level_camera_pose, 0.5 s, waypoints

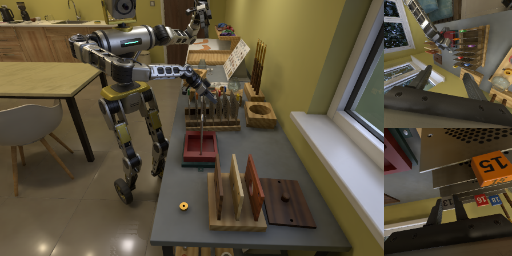R 114 474 987, 69 72 4, -6 0 100, 26. L 71 190 1250, 7 68 -73, 29 68 67, 75. Base. Camera 653, 0 55 84, 100 0 0
R529618497569572504494500600026 L518547563507568427529568567075 B500500500

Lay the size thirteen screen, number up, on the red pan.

R528612497569572504495500600016
